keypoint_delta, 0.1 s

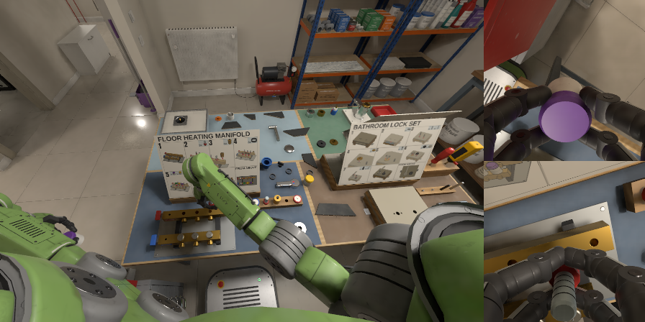R -121 690 285, 1 100 -1, 99 -1 -17, 0, tips 19 -4 145, 18 5 144, -18 5 145, -18 -4 145. L -579 639 138, 0 100 0, -60 0 80, 22, tips 18 19 145, 18 -18 145, -18 -17 145, -18 18 145. Base. Head -6 54. Camera 838, 0 81 58, 100 0 0

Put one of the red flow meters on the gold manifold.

R471499495495499491504500509t499529479i500458466m500459466r500542465 L500500500509499488492500512t499485494i506525489m506523490r506475488 B500500500
